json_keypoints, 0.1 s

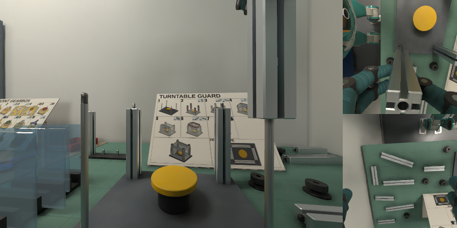R 305 -433 429, 0 0 -100, 0 100 0, 126, tips 0 -75 146, 12 74 147, -12 74 147. L 322 -85 302, -1 0 -100, 100 1 -1, 16, tips 0 17 144, 12 -17 146, -12 -17 145. Base. Head 6 0. Camera 191 9 174, 100 10 0, 10 -100 0
{"right": {"points": [304.8, -433.2, 549.1, 304.9, -506.2, 429.1, 304.9, -360.1, 429.2], "thumb": [0.0, -74.9, 145.6], "index": [11.5, 73.6, 146.7], "middle": [-11.5, 73.6, 146.7]}, "left": {"points": [323.6, -84.6, 422.1, 340.4, -84.6, 301.9, 303.9, -85.0, 302.3], "thumb": [0.0, 16.6, 144.2], "index": [11.5, -16.9, 145.7], "middle": [-11.5, -17.0, 145.4]}, "base": [0.0, 0.0, 0.000], "head": [0.097, 0.002]}

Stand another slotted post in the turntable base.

{"right": {"points": [304.6, -433.2, 549.2, 304.7, -506.2, 429.1, 304.8, -360.1, 429.2]}, "left": {"points": [322.7, -84.8, 416.6, 332.0, -84.9, 296.5, 310.4, -85.0, 296.8], "thumb": [0.0, -5.4, 134.0], "index": [11.5, 0.9, 138.7], "middle": [-11.5, 0.8, 138.4]}}
